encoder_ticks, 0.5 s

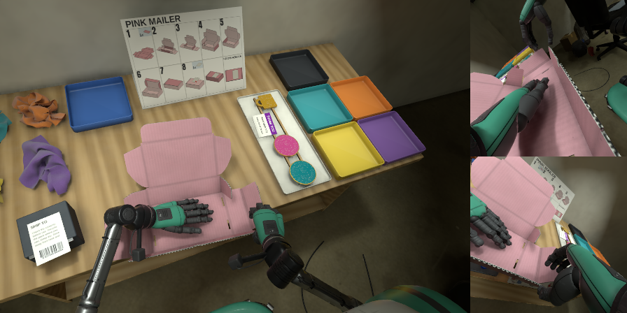R joints -4 28 -36 140 -26 -88 56, 371 -137 869, 22 -6 -97, 94 -26 23, 41, tips 15 19 124, 21 75 126, 4 76 125, -13 76 122, -27 78 109. L joints 33 26 -37 81 80 -73 -68, 456 58 772, -5 -18 -98, 0 98 -18, 29, tips 55 -104 74, 27 -143 97, 4 -153 102, -18 -145 97, -40 -122 86. Torso joints 272. Base. Camera 182 103 1654, 45 -29 -84, -35 -93 13
2007,2367,1642,3641,1756,1047,2680,41,15,19,124,21,75,126,4,76,125,-13,76,122,-27,78,109,2422,2340,1632,2971,2957,1218,1273,29,55,-104,74,27,-143,97,4,-153,102,-18,-145,97,-40,-122,86,272,0,0,2048

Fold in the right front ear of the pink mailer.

2016,2348,1638,3535,1716,1119,2734,42,15,19,125,21,76,126,4,75,125,-13,76,122,-27,78,109,2434,2336,1613,2964,2927,1214,1300,14,55,-104,74,27,-143,97,1,-136,117,-18,-144,97,-40,-123,85,272,0,0,2048
